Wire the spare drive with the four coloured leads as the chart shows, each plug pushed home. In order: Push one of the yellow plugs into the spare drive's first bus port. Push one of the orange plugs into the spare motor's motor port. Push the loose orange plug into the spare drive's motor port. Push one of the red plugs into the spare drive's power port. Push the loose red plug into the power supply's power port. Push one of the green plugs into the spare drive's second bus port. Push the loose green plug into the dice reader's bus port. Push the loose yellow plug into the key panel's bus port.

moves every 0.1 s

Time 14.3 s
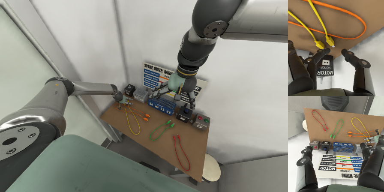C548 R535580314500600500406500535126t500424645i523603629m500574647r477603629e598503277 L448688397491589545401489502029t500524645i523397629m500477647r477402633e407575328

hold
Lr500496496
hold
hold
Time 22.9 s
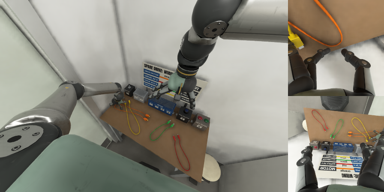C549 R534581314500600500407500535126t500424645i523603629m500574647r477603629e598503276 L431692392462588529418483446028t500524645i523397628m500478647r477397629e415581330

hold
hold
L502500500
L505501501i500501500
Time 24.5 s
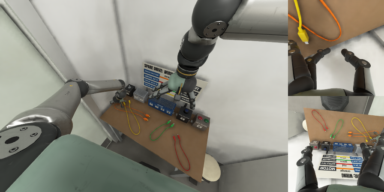C548 R535581314500600500406500535126t500424645i523603629m500574647r477603629e598503277 L433685393453585525420472447028t500524645i523400631m500478647r477397629e421580333

L500484498492499519500
L498487496493499516500
L496489496496499511500
L496497496498500506500
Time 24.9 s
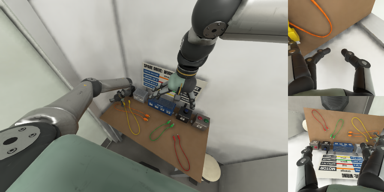C549 R534581314500600500407500536126t500424645i523603629m500574647r477603629e597503276 L431681392437575518429452449028t500524645i523400631m500478647r477397629e435582335

L498504497
L499505498
L501503498
Li500498498
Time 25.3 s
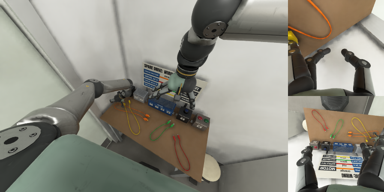C548 R534581314500600500406500535126t500424645i523603629m500574647r477603629e598503277 L431683392436575518429451449028t500524645i523400631m500478647r477397629e438584336

L501501498i500497497
hold
Li500496496
hold
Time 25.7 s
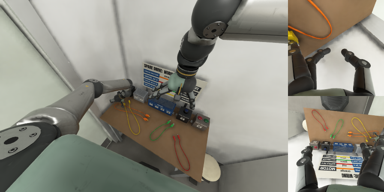C548 R534581314500600500407500535126t500424645i523603629m500574647r477603629e597503277 L431683392437575518428452449028t500524645i523400632m500478647r477397629e437583336

L503500499i500495495
L505500501
L507500502i500494494
L508501502
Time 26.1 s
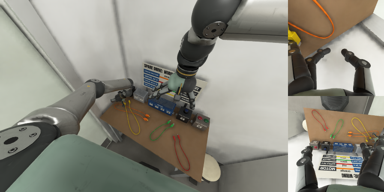C548 R534581314500600500406500535126t500424645i523603629m500574647r477603629e597503277 L432683393437575518428452449028t500524645i523399631m500478647r477397629e439584336

L506502501i500495494
L506502501i500496495
L506502501i500496495
L505502500i500499497
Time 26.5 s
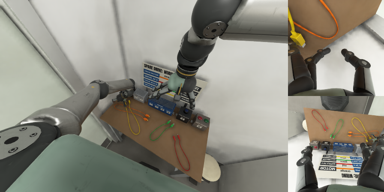C549 R534581314500600500406500535126t500424645i523603629m500574647r477603629e597503276 L435684394436575518429451450028t500524645i523398630m500478647r477397629e444585335

L503500499
L502498499i500499499
L502492499
L504487500
